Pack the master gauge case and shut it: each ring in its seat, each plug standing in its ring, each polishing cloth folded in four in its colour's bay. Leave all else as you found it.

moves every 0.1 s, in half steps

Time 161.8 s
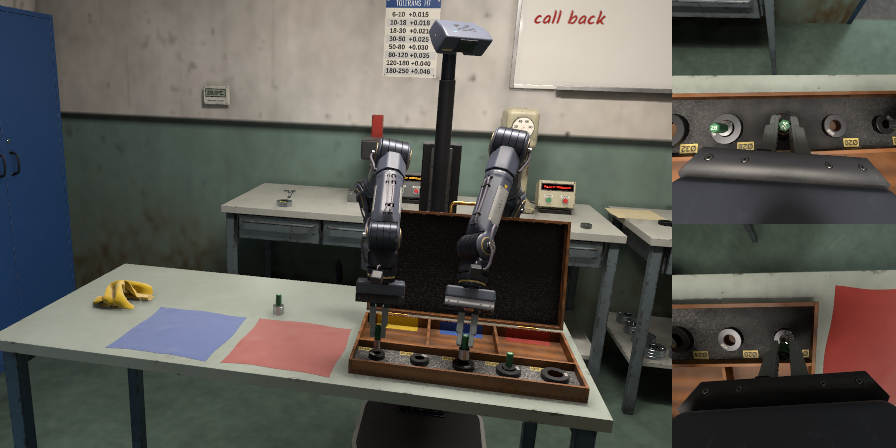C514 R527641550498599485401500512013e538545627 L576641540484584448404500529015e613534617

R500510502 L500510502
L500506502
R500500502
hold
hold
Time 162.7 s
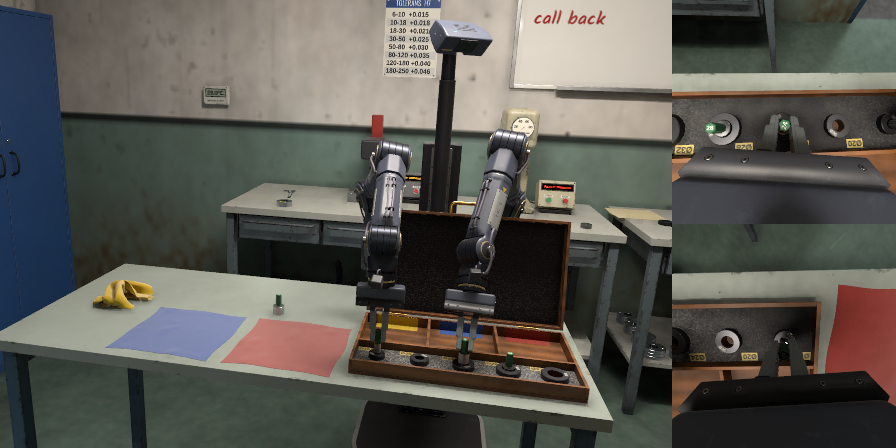C514 R527643549498599485401500512013e538546626 L576643539484584448404500529015e612536616

R500502502
R500502502 L500502502
R501502504 L500502502
R501502504 L502502501
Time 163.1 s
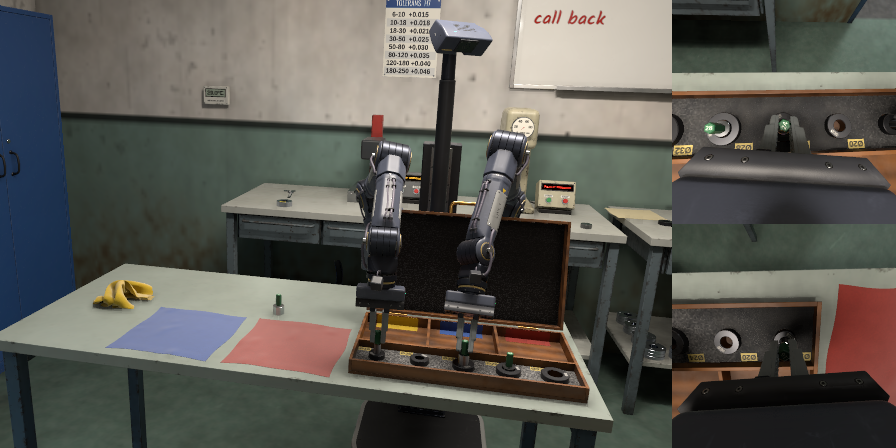C514 R527644549498599485401500512013e538546626 L576644539484584448404500529015e611536616

hold
hold
hold
R501502504 L499500502
R501504504 L499502502
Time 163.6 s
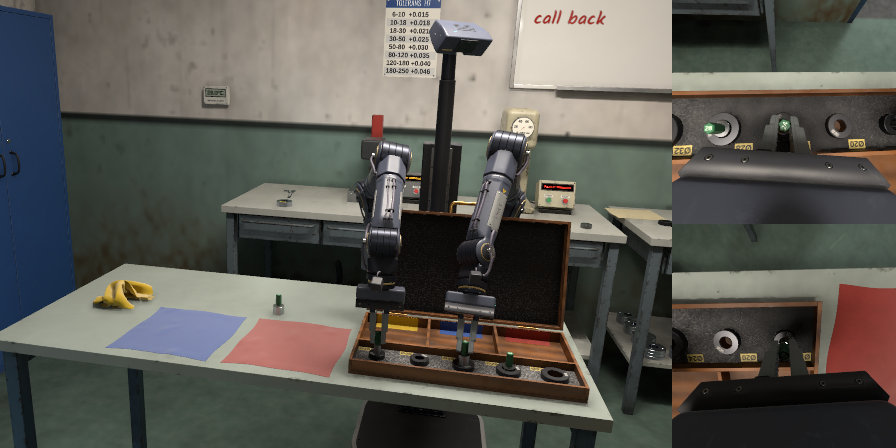C514 R527645550498599485401500512013e538547626 L576644539484584448404500529015e612536616

R500508502 L500504502
R500508502 L500506502
R500506502 L500506502
R500506502 L500506502
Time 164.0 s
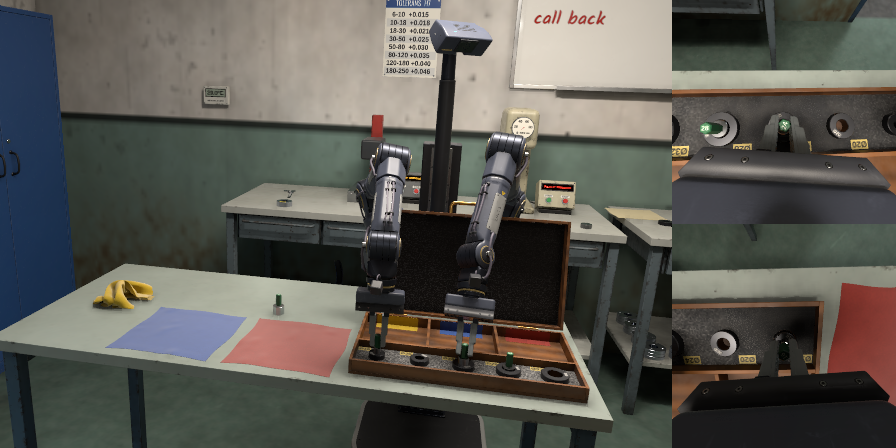C514 R527647549498599485401500512013e538548625 L576646539484584448404500529015e611537616

R500506502 L500506502
R501506504 L500506502
R501504504 L500506502
L501504504
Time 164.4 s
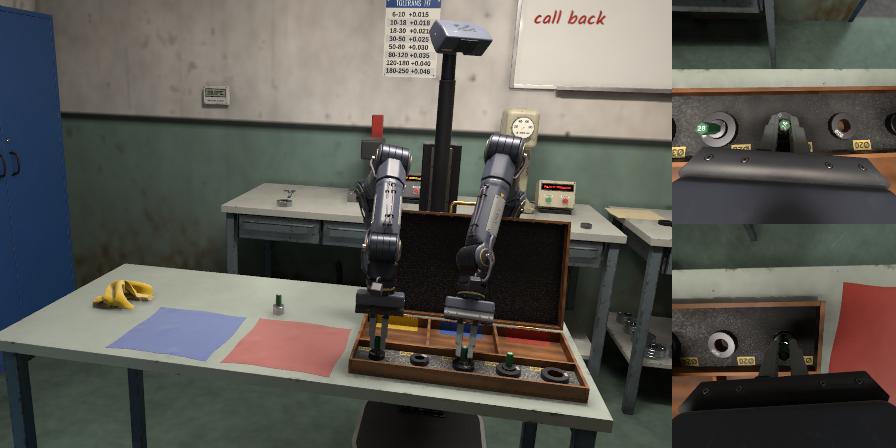C514 R527648550498599485401500512013e538548625 L576648539484584448404500529015e610538615

L501502504
hold
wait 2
R500500502500500498527 L500500502500500500525
hold
